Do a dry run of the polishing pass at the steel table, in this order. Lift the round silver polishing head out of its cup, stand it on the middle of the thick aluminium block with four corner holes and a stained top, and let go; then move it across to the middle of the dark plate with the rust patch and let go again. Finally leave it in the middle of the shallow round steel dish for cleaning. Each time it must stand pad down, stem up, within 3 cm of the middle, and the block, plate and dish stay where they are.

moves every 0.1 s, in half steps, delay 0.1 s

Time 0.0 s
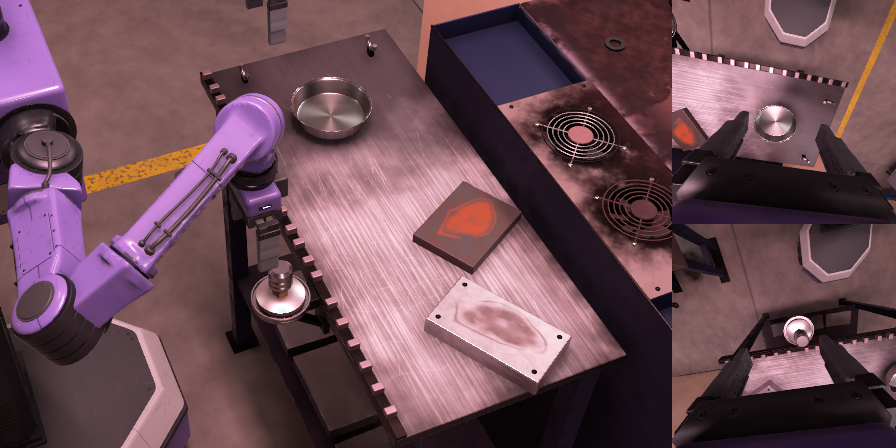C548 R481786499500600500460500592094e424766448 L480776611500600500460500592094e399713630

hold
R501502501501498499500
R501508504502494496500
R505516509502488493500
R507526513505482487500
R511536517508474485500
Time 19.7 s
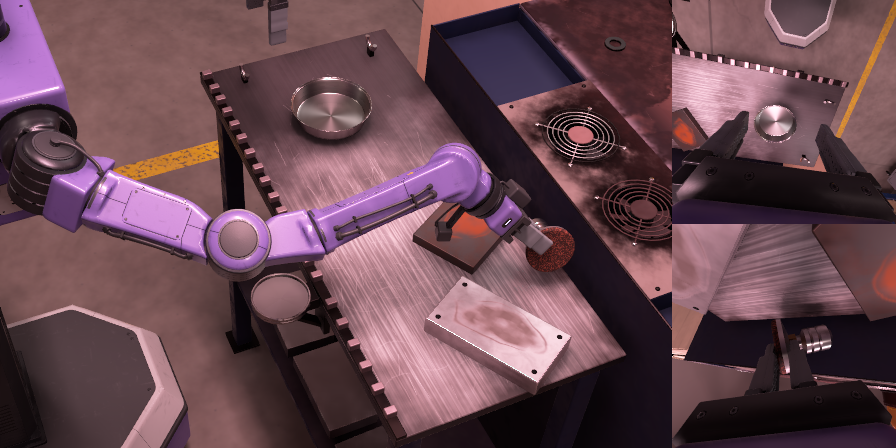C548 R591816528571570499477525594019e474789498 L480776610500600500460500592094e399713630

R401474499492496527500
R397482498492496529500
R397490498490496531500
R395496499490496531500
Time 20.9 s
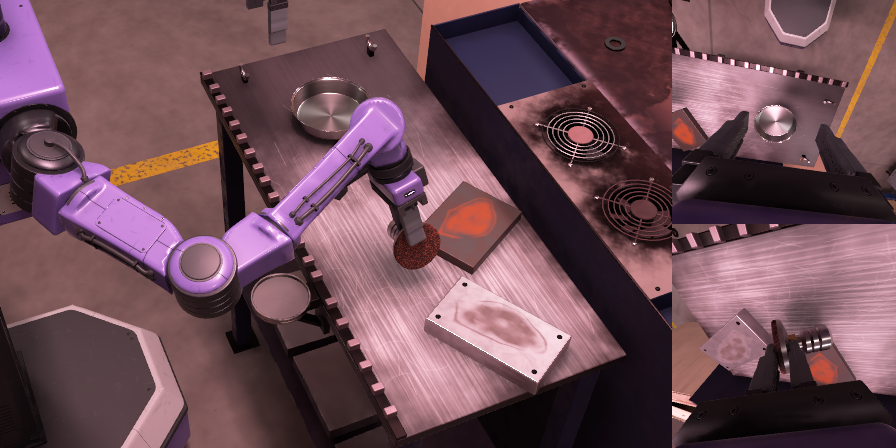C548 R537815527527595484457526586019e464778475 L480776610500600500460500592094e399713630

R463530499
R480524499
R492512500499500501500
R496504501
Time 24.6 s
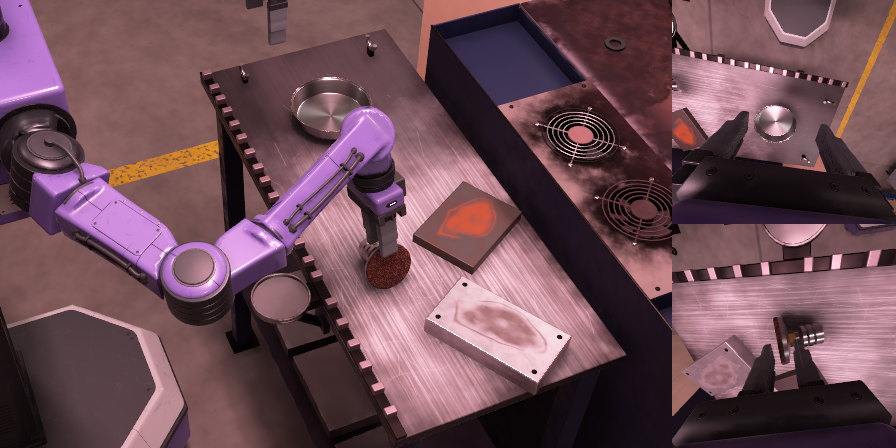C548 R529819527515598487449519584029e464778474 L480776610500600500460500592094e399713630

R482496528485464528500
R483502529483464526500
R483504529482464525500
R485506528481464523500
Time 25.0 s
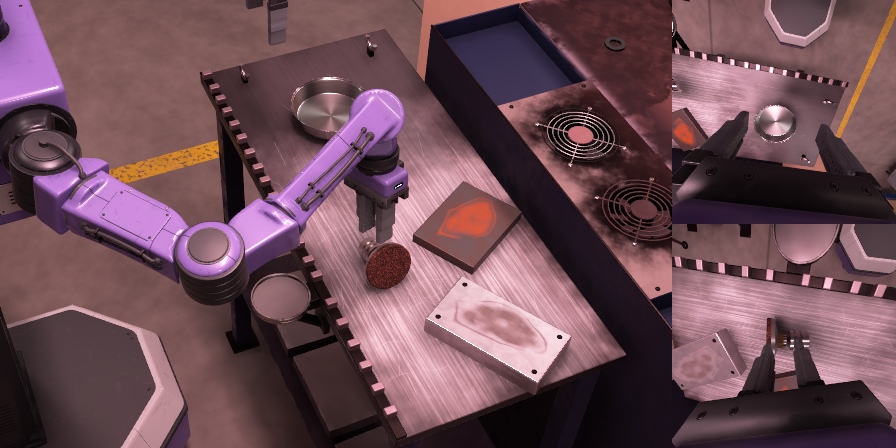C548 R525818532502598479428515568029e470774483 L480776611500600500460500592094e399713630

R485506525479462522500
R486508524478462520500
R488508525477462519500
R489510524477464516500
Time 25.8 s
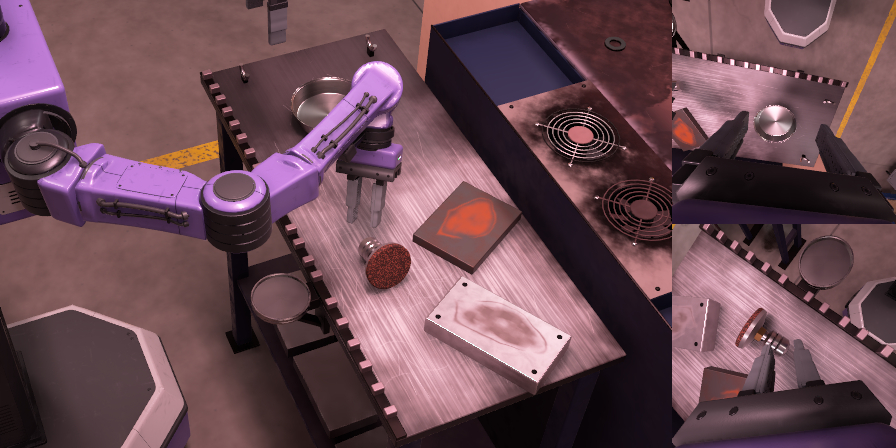C548 R522821540495588453405510528029e476767498 L480776611500600500460500592094e399713630

R497510517473462509500
R498510515471464507500
R497510514472462505500
R498510513472462505500
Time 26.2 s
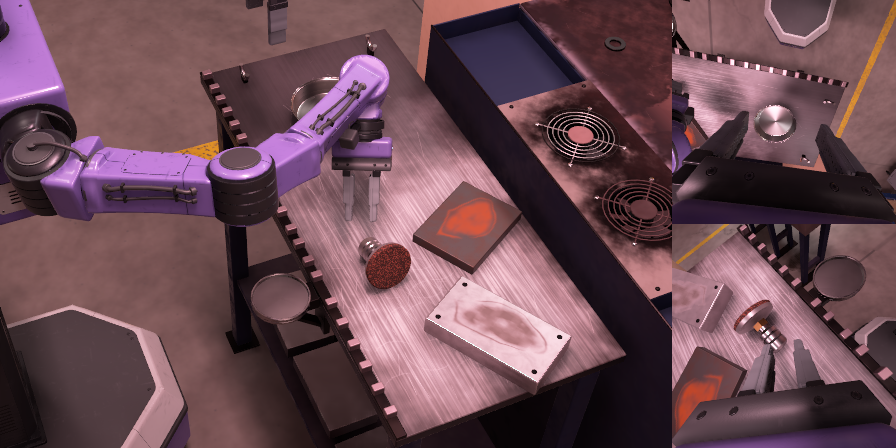C548 R521822543502579439400506504029e477764506 L480776611500600500460500592094e399713630

R500510511472462502500
R504510510473462500500
R504510507472464499500
R506510503475466499500
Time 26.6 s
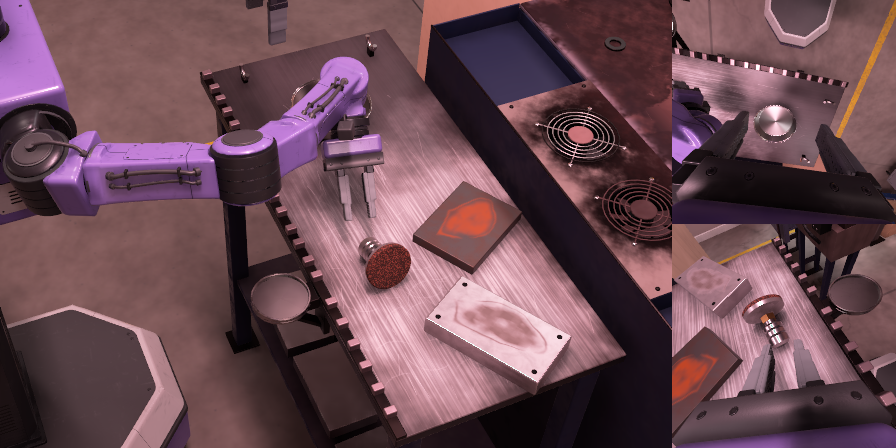C548 R521824546517567428402503480029e478762513 L480776611500600500460500592094e399713630

R504510502477470496500
R506506500483476497500
R504504499489484497500
hold
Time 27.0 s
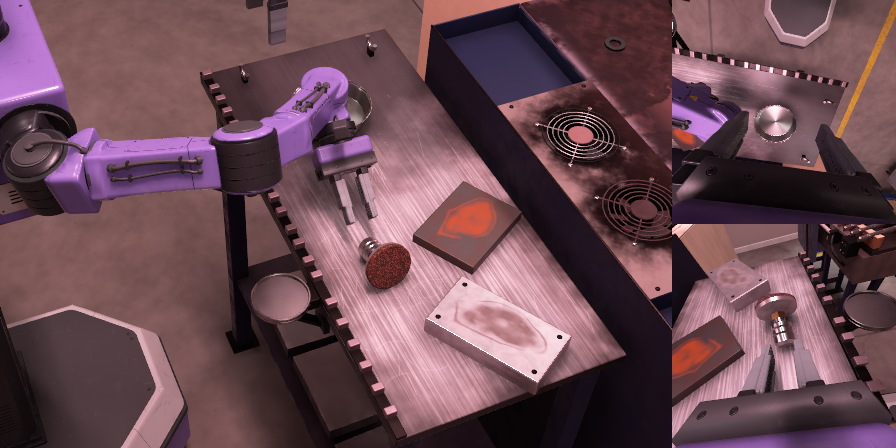C548 R522826546533556424408500461029e478761516 L480776611500600500460500592094e399713630

R501502499497496500500
hold
hold
hold
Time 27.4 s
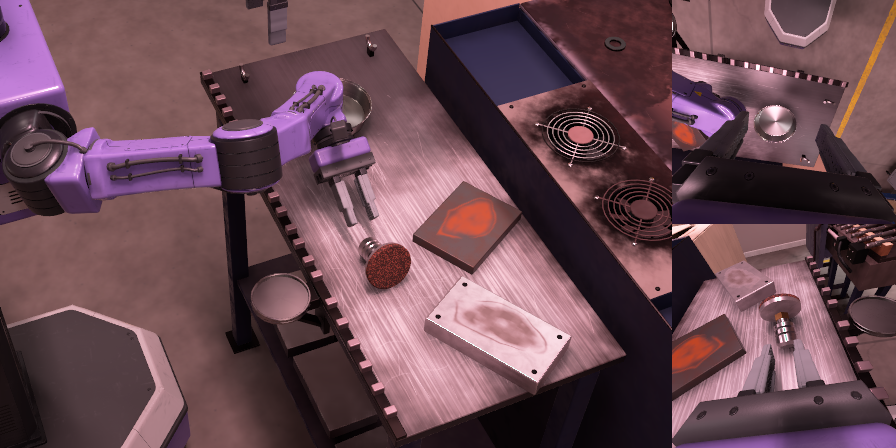C548 R522826546535554424409500458029e478761516 L480776611500600500460500592094e399713630

R500502494500498500540
R502506490499496499540
R505512479497494497527
R508518471494492497500
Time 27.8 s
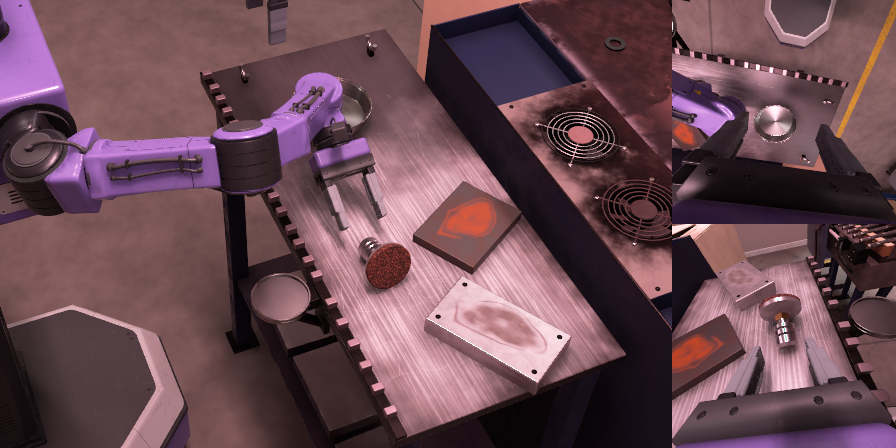C548 R522827545536554424410500457069e478761515 L480776611500600500460500592094e399713630

R513524461494492497500
R517526457496492498500
R519528455
R520528457499496499500
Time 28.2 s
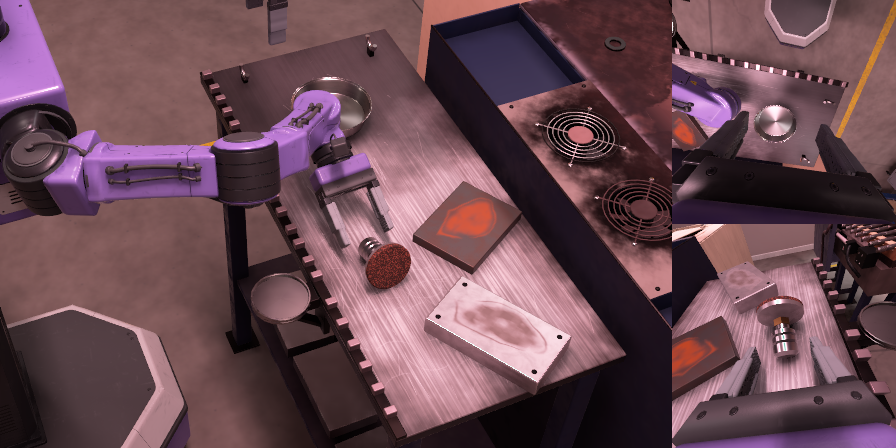C548 R525831538541551424412500453070e478764509 L480776611500600500460500592094e399713630

R518524464
R515520469
R511514479
R508510485
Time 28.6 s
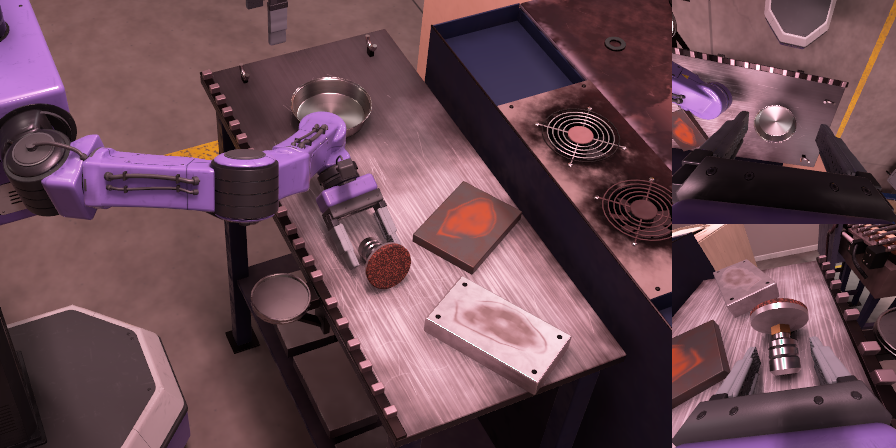C548 R528835532542550424412500452070e477766505 L480776611500600500460500592094e399713630

hold
hold
hold
R503500494500500500460
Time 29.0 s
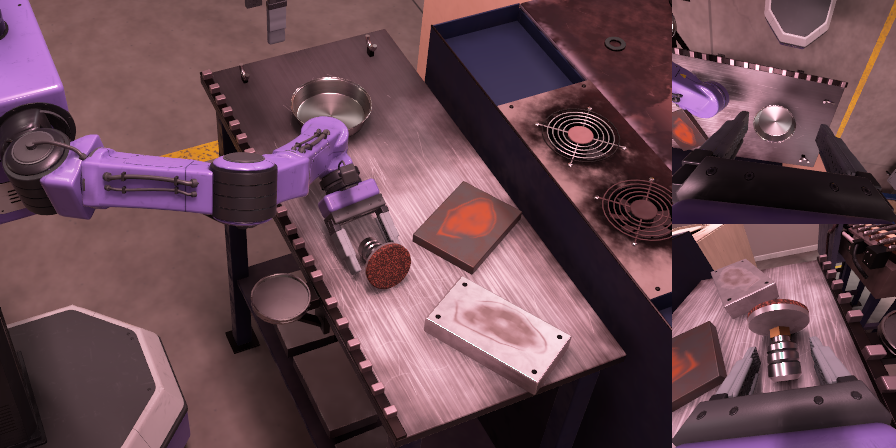C548 R528836531542550424412500452070e477766505 L480776611500600500460500592094e399713630

R502496496500500500460
R502496496500500500460
R501494499500500500490
R499484501500500500490
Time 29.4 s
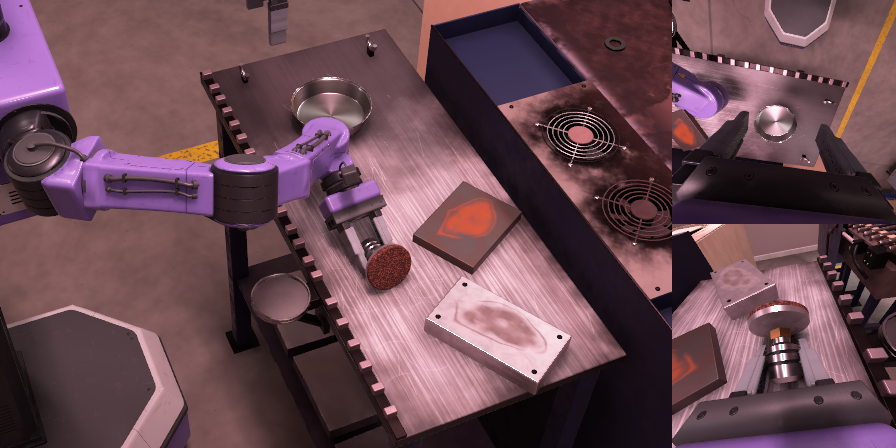C548 R529835530542550424412500452041e477766505 L480776610500600500460500592094e399713630

R499472501503500500490
R498460504513504505500
R500454506521510511500
R504452507529516514500
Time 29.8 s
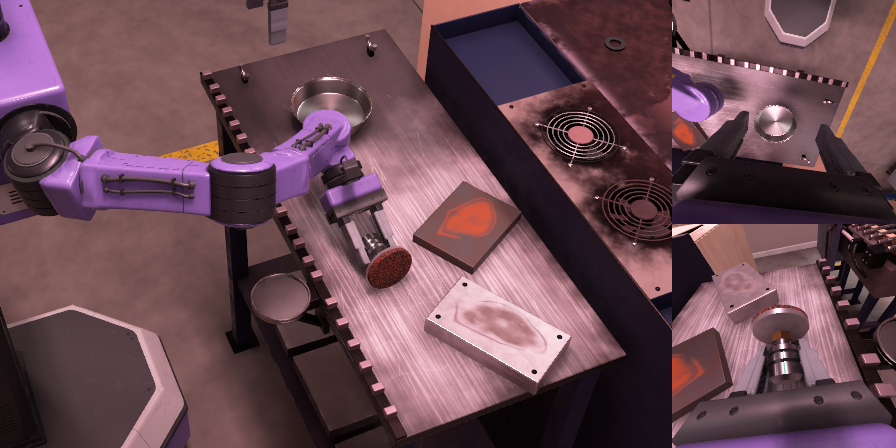C548 R529831530540554426412500453042e477764503 L480776611500600500460500592094e399713630

R510454510535518517500
R514458512538518517500
R516464515539518516500
R521468516539520513490
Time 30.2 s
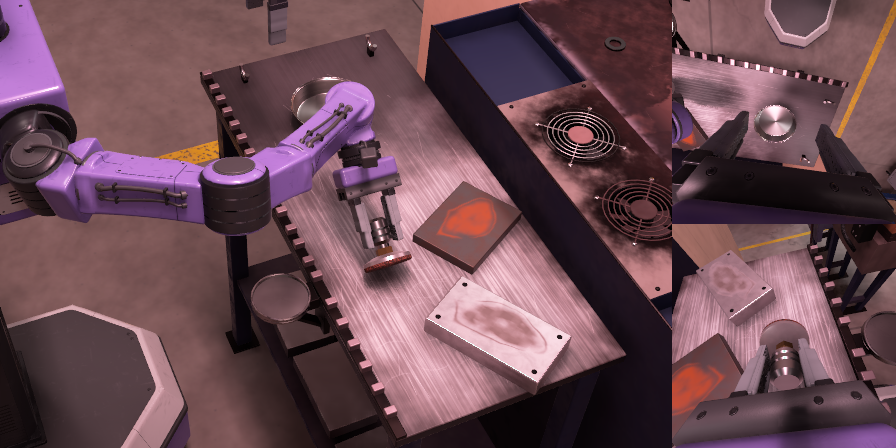C548 R530823532526572436407500463041e475762498 L480776611500600500460500592094e399713630

R523472519541520511490
R526474519541520511490
R526476519542518510490
R526484519541518509471
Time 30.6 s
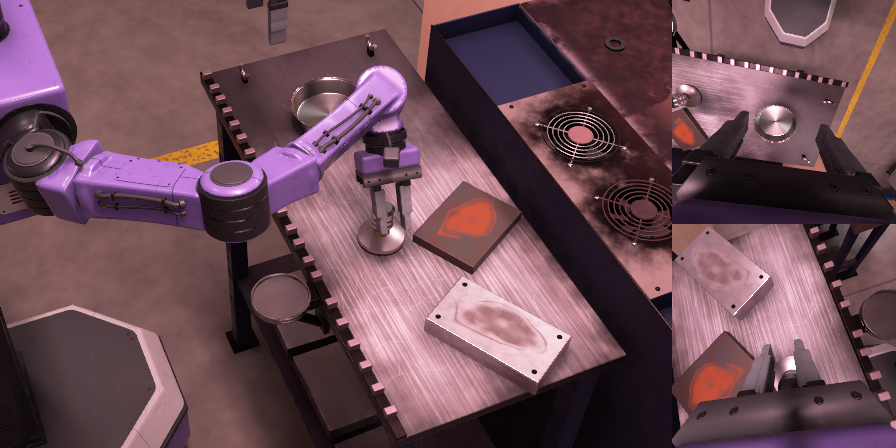C548 R535818536511589456403500476028e475763496 L480776611500600500460500592094e399713630

R523490516534514507500
R515496510
hold
hold
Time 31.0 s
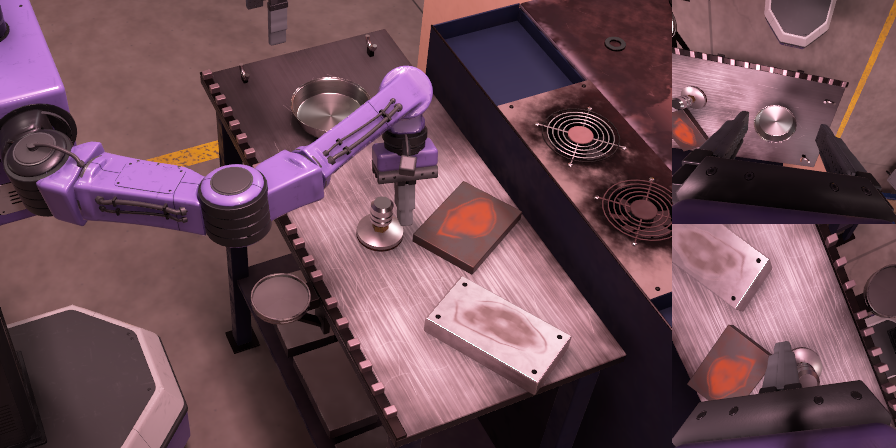C548 R538817538506595469402500482000e475765496 L480776610500600500460500592094e399713630

hold
R497490500503502500540
R496482501507502502540
R493472504515506502540
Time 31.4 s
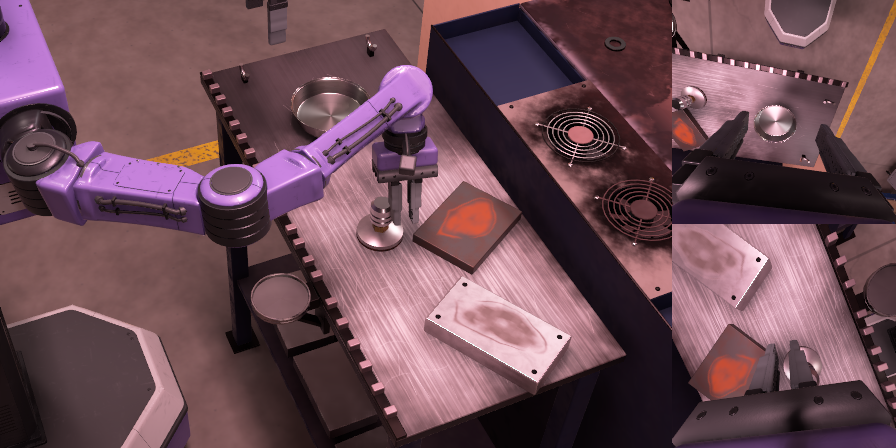C548 R538816538506595469402500482034e475765496 L480776611500600500460500592094e399713630

R487470507523508504540
R484472509531512504536
R483478511535514506500
R483484511538516506500
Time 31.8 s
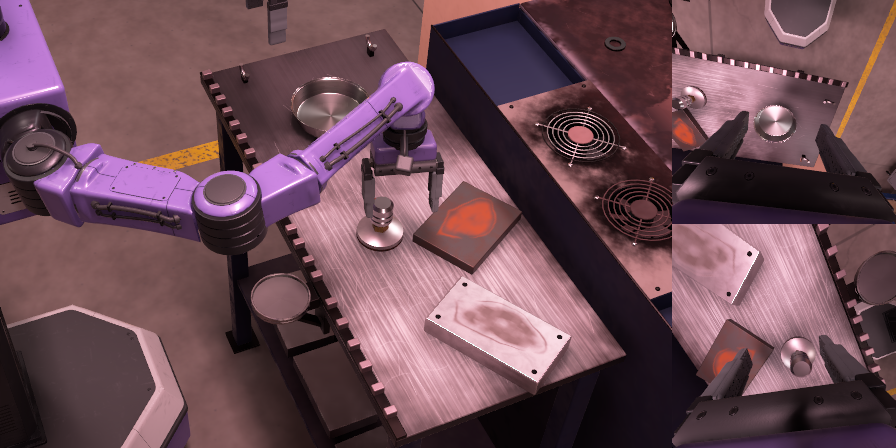C548 R536811539503599483401501488094e473764492 L480776611500600500460500592094e399713630

R481486512539516504500
R481490515541516503500
R482494516540516501500
R484500518538514500500
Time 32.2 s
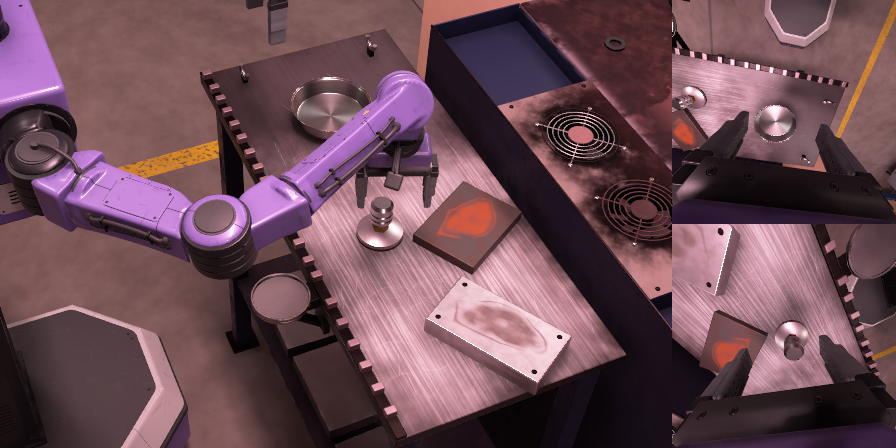C548 R533809542500600507400500497094e470768485 L480776611500600500460500592094e399713630

R484508518537514498500
R487516518534512498500
R488524519527510500500
R494526517518506499500
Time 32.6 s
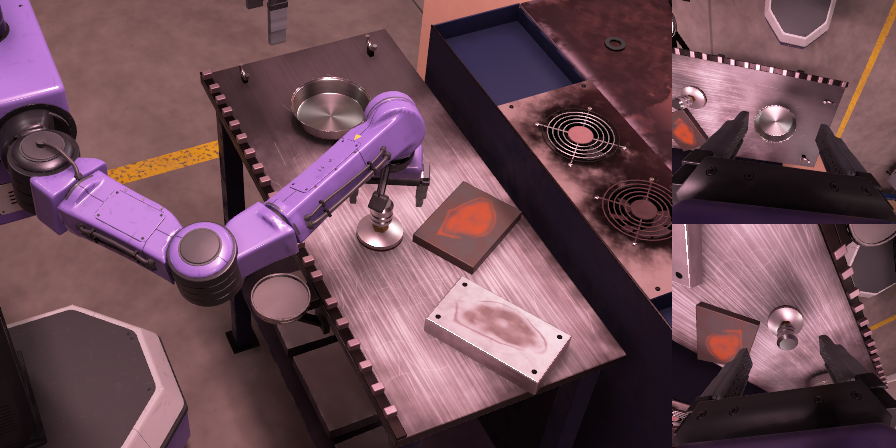C548 R530810545502596528400500506094e466773477 L480776610500600500460500592094e399713630

R497526514511504500500
R500518508
hold
hold
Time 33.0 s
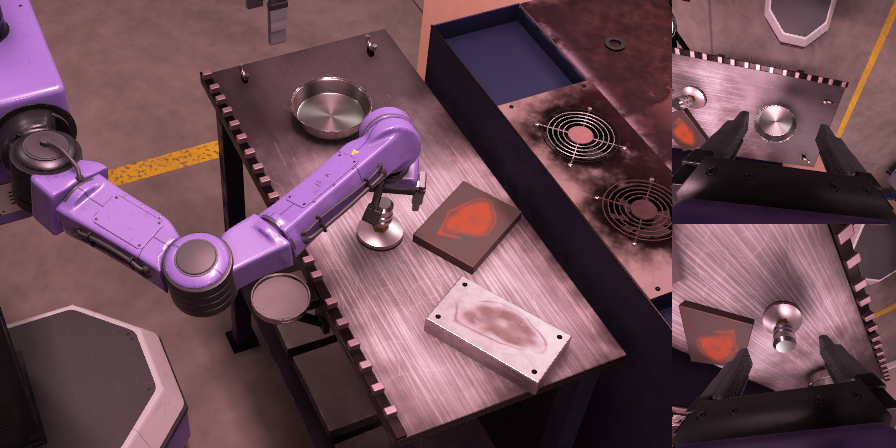C548 R530815547503594534400500508094e464776475 L480776611500600500460500592094e399713630

hold
R500508506
R500520511499500499500
R499542520
R501558524
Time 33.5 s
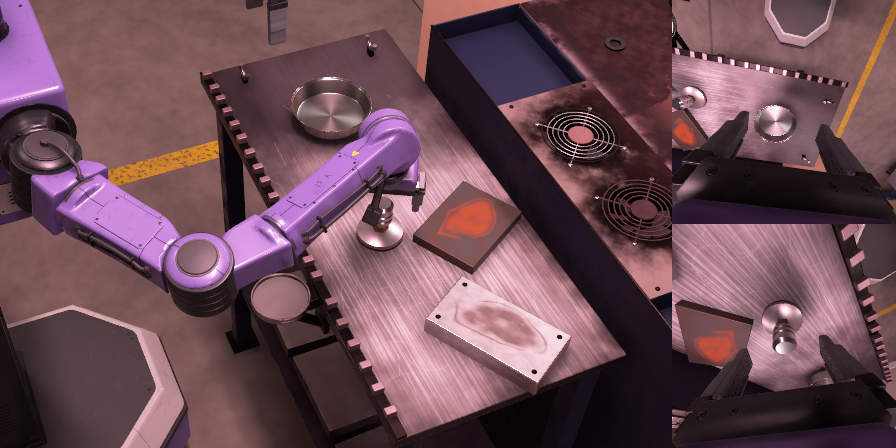C548 R530817548503594534400500508094e465776475 L480776610500600500460500592094e399713630

R500568527
R502564526
R501550518
R499532514
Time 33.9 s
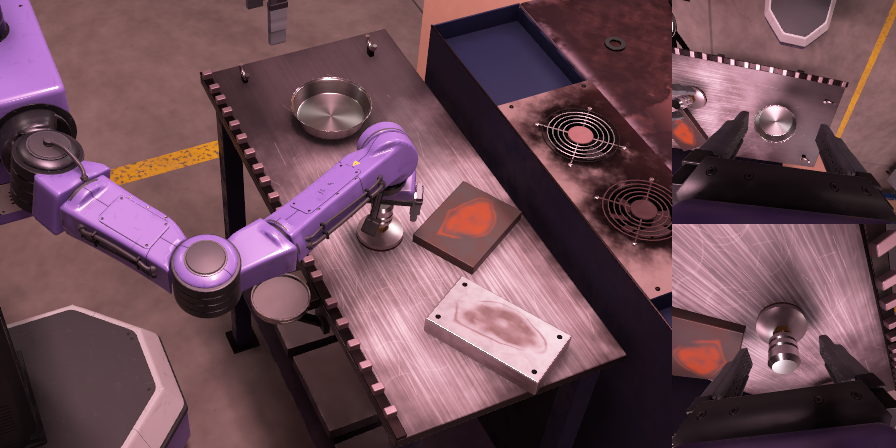C548 R530829553503594534400500508094e466780478 L480776611500600500460500592094e399713630

R500516508
hold
R500502500
hold
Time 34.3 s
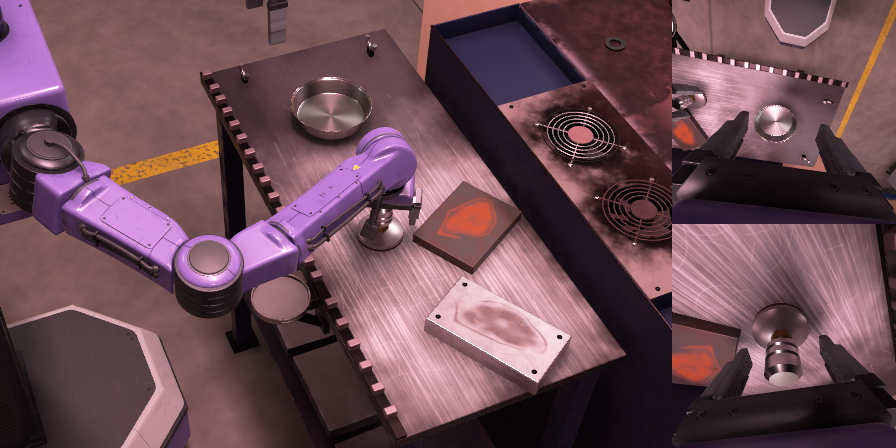C548 R530831554503594534400500508094e466781479 L480776611500600500460500592094e399713630

hold
R500498500500500500460
R500498500500500500460
R500498500500500500460
R500500500500500500460
R500500500500500500460
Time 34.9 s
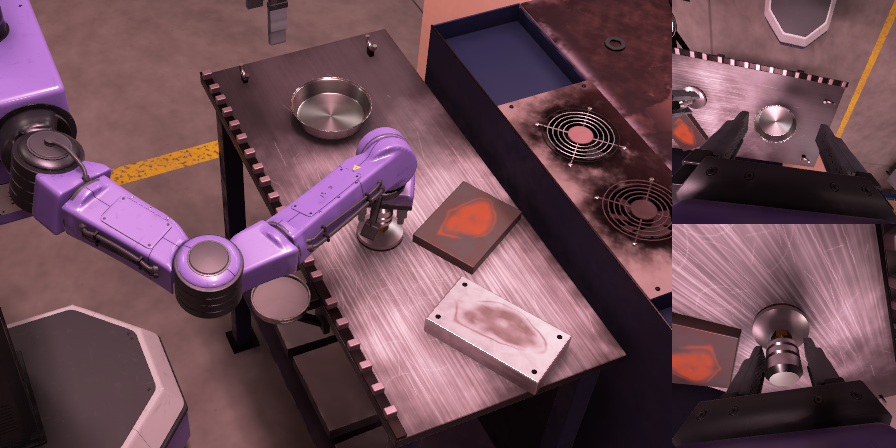C548 R530831554503594534400500508054e466781478 L480776611500600500460500592094e399713630

R500500500500500500490
R500494500500500500490
R500484500500500500490
R500462500
R501436501e504488504
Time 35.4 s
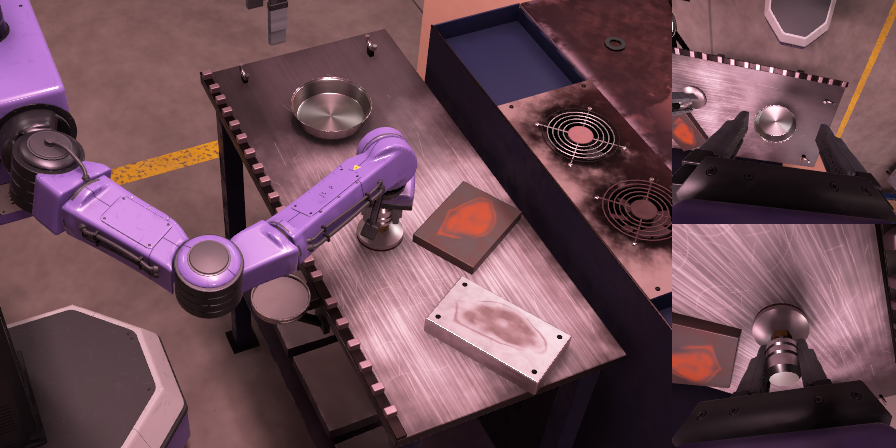C548 R530831554503594534400500508038e466781478 L480776611500600500460500592094e399713630

R517418501500506500500
R544410503500518500500
R573424505500528500500
R593446506500536500500
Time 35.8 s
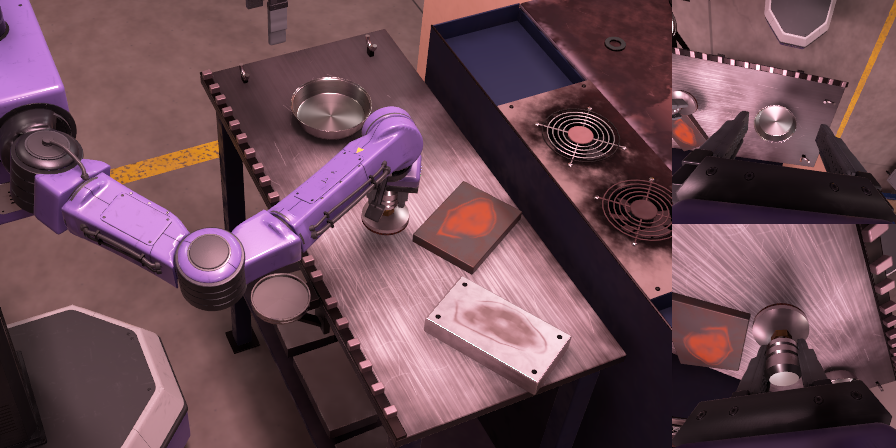C548 R535817554505594534401500514038e469776483 L480776610500600500460500592094e399713630

R603472505500540500500
R609488505499542499500
R606502505499542499500
R603514505500540497500
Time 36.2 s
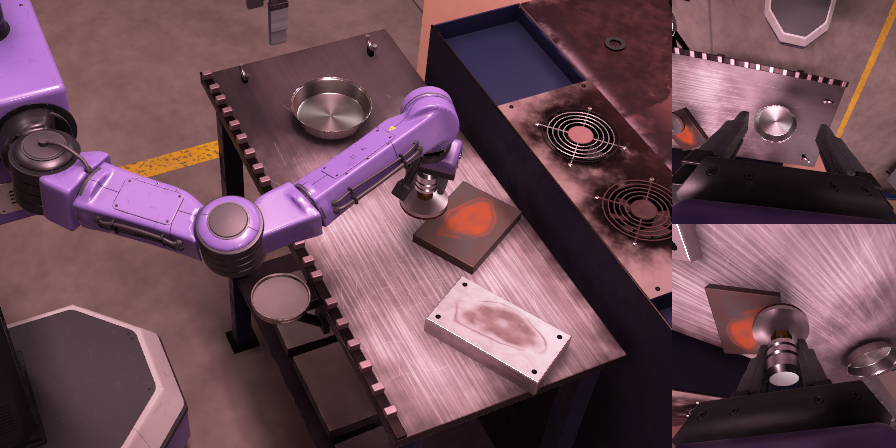C548 R550812555510594532406499534038e474774493 L480776611500600500460500592094e399713630

R588530503500534497500
R568540502500526497500
R542544502499518499500
R521536499
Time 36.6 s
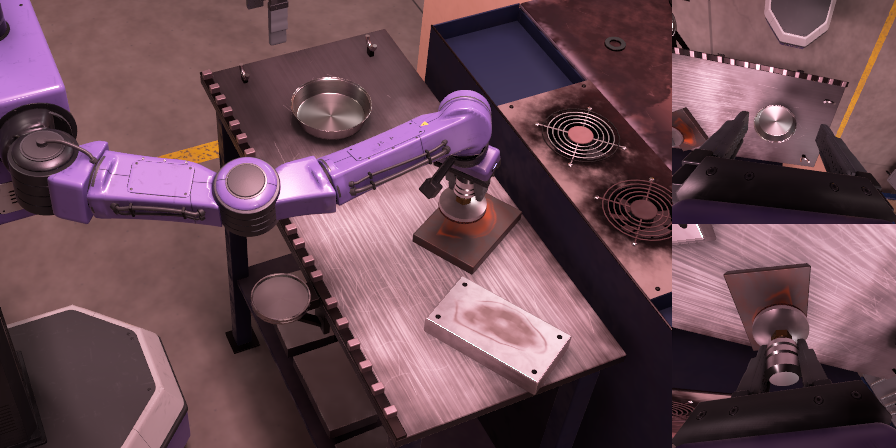C548 R567818556518594529416499554038e479774513 L480776611500600500460500592094e399713630

R507524499
R500510500499502499500
hold
hold
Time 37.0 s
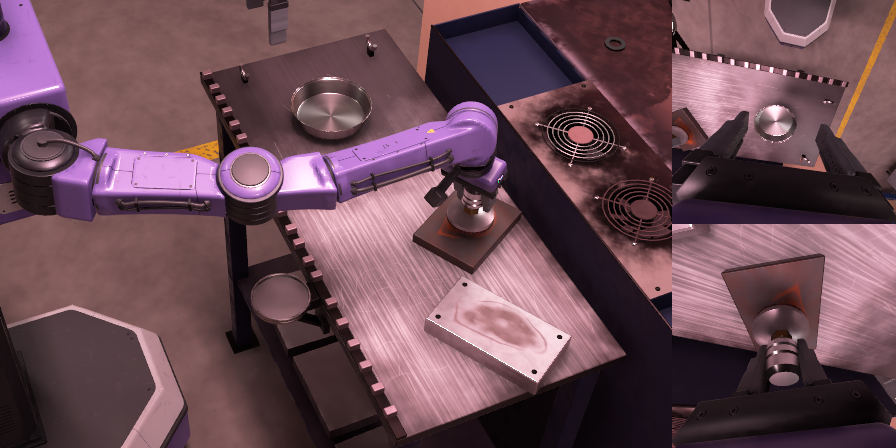C548 R569822556519594528417500556038e479775515 L480776611500600500460500592094e399713630

R499498499
hold
R497498500
R496502501
R494508500
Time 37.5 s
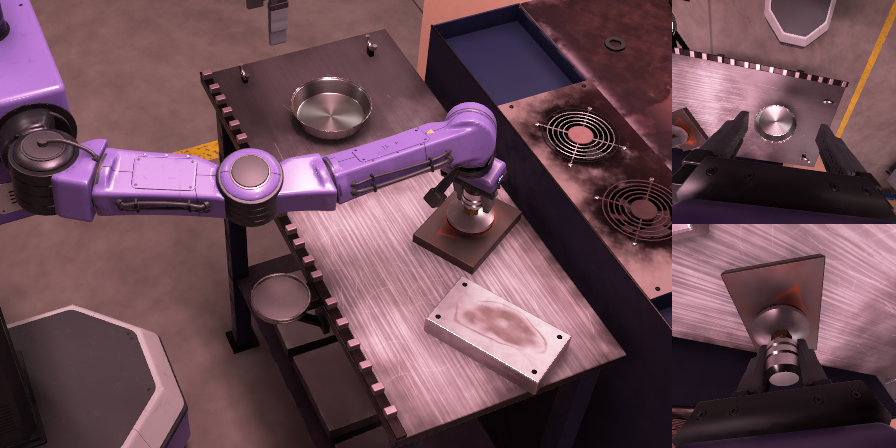C548 R569822556519594528418500557038e479775515 L480776611500600500460500592094e399713630

R497516500
R497518500
R499516499
R497510500
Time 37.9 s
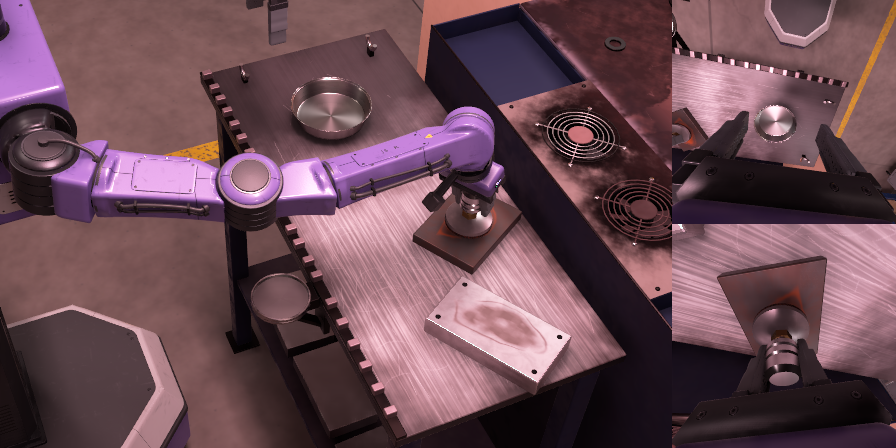C548 R569826556519594528418500557038e479777514 L480776611500600500460500592094e399713630

hold
hold
hold
hold
R500498500
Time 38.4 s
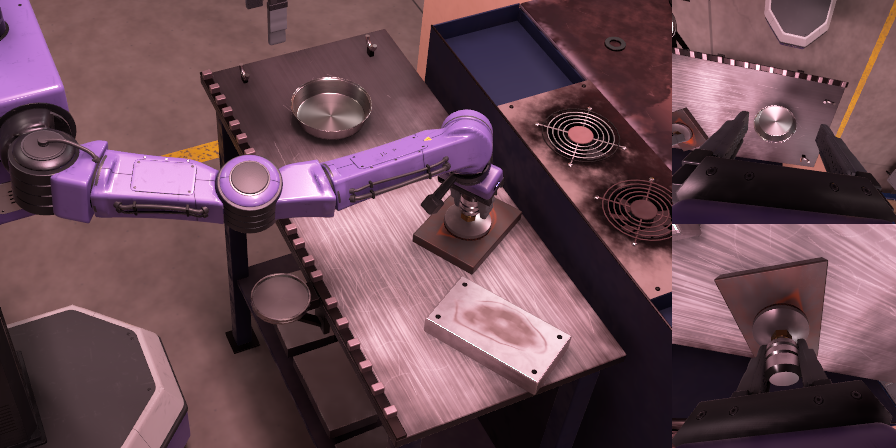C548 R569826556519594528418500557038e478777514 L480776611500600500460500592094e399713630

hold
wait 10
R500500500500500500540
R500500500500500500540
R499500501500500500536
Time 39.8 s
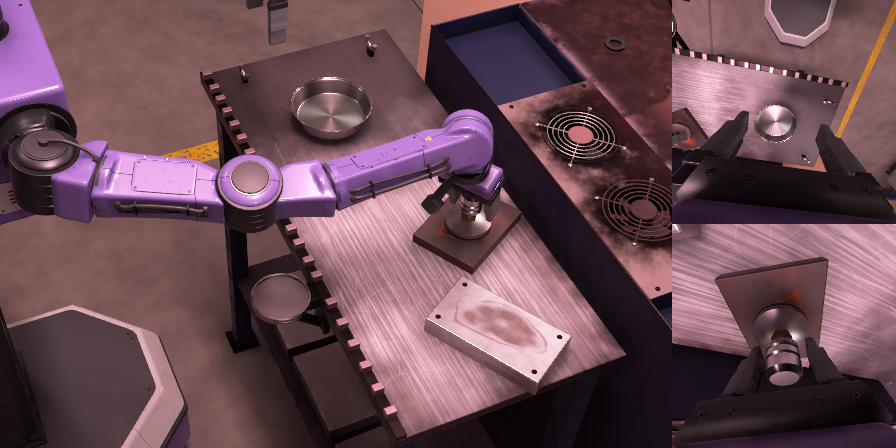C548 R569826556519594528418500557073e479777514 L480776611500600500460500592094e399713630

hold
hold
hold
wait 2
R500500500500500500460
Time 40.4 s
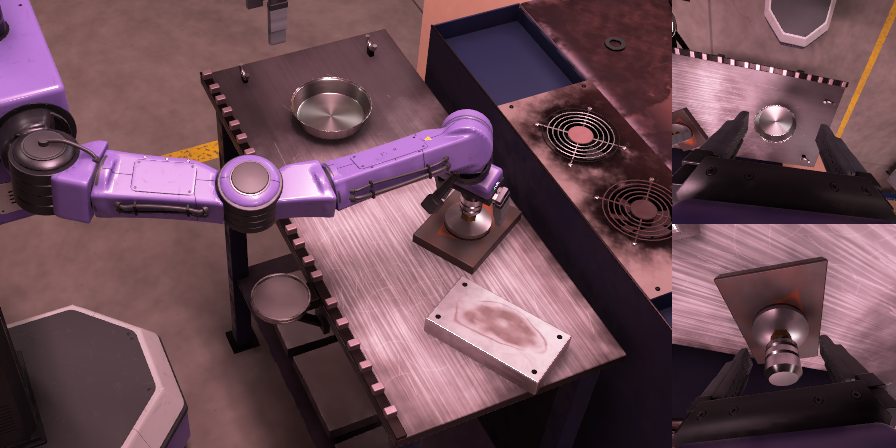C548 R569826556519594528418500557094e478777514 L480776611500600500460500592094e399713630

R500500500500500500460
R500500500500500500460
R500498500500500500460
R500498500500500500490
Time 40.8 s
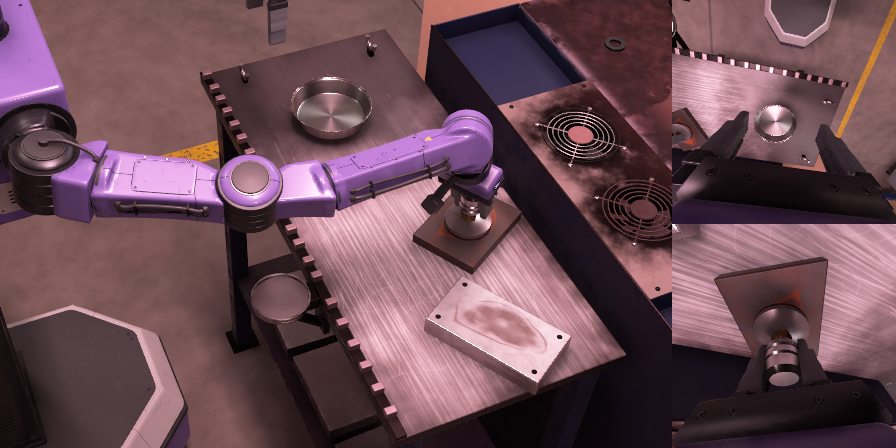C548 R569826556519594528418500557038e479777514 L480776611500600500460500592094e399713630

R500498500500500500490
R500494500500500500490 L494500503
R500484500 L487500507
R496464504 L472500517
R485438514500498500500 L452498531
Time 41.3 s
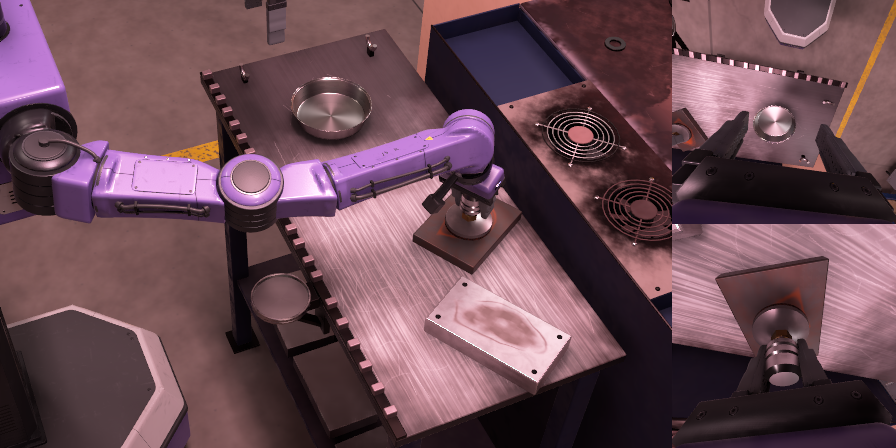C548 R569825556519594528418500557038e479777514 L479776611500600500460500592094e398712630

R468424533500494500500 L438498539
R445430562501490499500 L433498540
R426452585500488500500 L442498535
R417476596500486500500 L459500527
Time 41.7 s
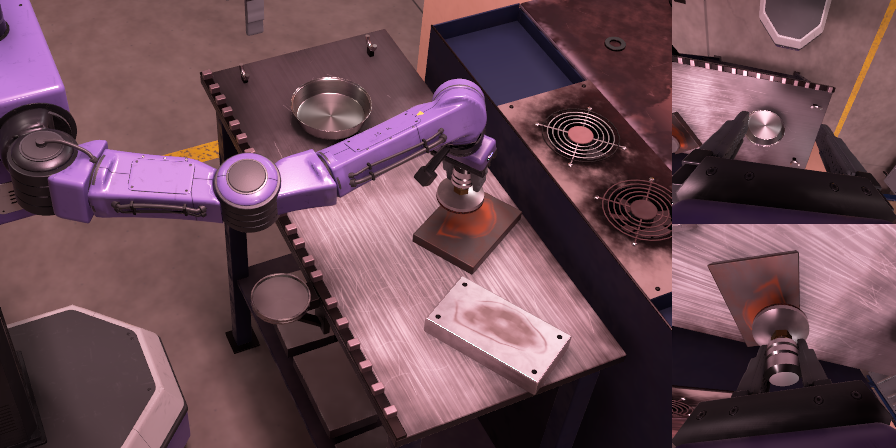C548 R561813565518594529415500553038e478773509 L468776618501600500460500592094e387706635

R414490599500484500500 L475500518
R414498599501484501500 L488500508
R413498600501484501500
R413498600501486501500
